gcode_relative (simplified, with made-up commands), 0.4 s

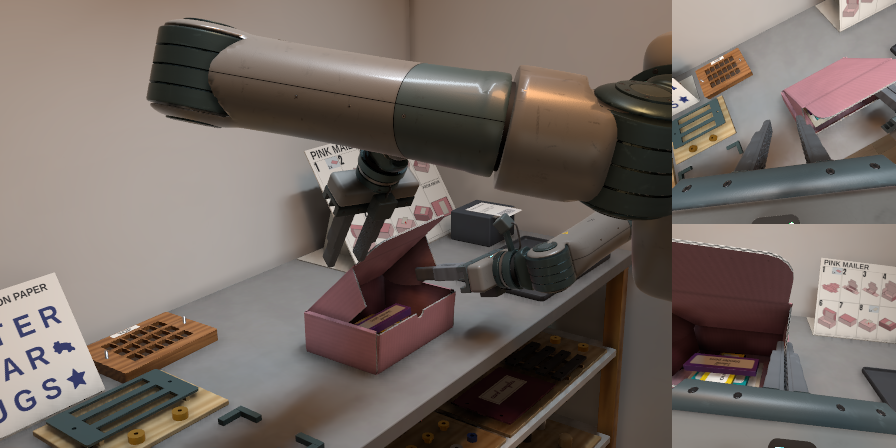R 631 -166 100, 97 5 -25, 4 -100 -4, 2. L 586 94 222, 52 -12 -84, -30 -95 -5, 43. Base. Camera -241 964 646, 66 -69 -30, -73 -69 -4

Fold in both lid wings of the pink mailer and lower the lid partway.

T1 G91 G1 X0.1 Y-0.3 Z-0.1 A0.0 B0.0 C0.0 S0.5
T2 G91 G1 X12.5 Y-15.8 Z27.8 A3.6 B6.1 C-14.2 S51.8
